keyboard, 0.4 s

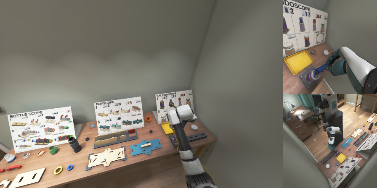R 312 540 469, 3 100 9, 78 -8 62, 0, tips 15 39 124, 24 53 125, 7 52 125, -10 43 56, -22 42 51. Base. Camera 1572, 0 54 84, 100 0 0

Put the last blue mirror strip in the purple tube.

> a3 f4 w1 k1 q2 l1
